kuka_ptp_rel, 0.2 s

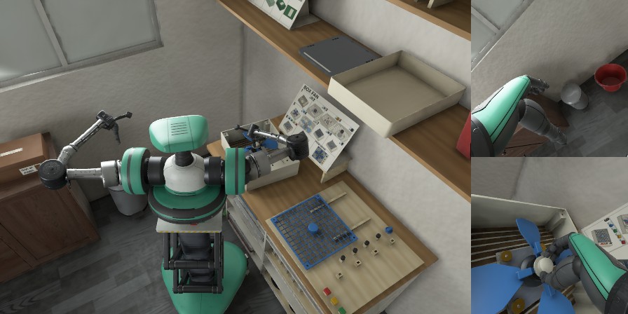R joints 99 66 -118 109 42 -58 88, 514 -319 883, 1 0 -100, 91 -41 1, 27, tips 15 25 124, 24 66 125, 6 67 125, -10 43 56, -22 42 51. L joints 65 113 -49 136 77 -69 58, 365 404 1096, 0 0 -100, -91 -42 0, 96, tips 15 12 123, 21 -106 124, 4 -106 125, -13 -107 122, -28 -104 102. Torso joints 290. Base. Camera -842 -217 2271, 67 1 -74, 1 -100 -1

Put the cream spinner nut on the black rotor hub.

R: PTP_REL {A1 -2.93, A2 -7.66, A3 3.60, A4 -4.51, A5 4.48, A6 -16.24, A7 19.61}
R: GRIP(13.8)
R: SET_thumb({thumb_x -1.7, thumb_y -11.7, thumb_z 3.0})
R: SET_index({index_x 1.2, index_y 6.6, index_z 2.3})
R: SET_middle({middle_x -0.1, middle_y 3.0, middle_z 1.3})
L: PTP_REL {A1 -0.04, A2 -0.13, A3 0.08, A4 -0.06, A5 -0.04, A6 -0.11, A7 0.03}
